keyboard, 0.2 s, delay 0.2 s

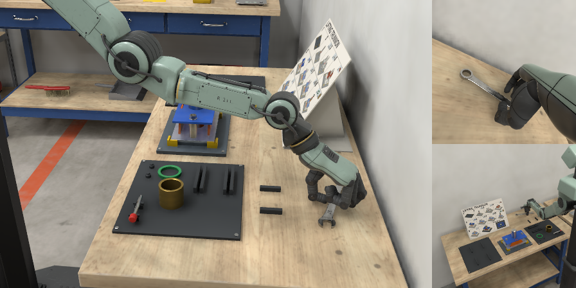R 277 659 930, 4 100 -2, 92 -5 -38, 14, tips 22 33 128, 23 79 130, 8 52 89, -13 48 79. Base. Camera 1512, 1 47 88, 100 -1 0

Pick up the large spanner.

> f2
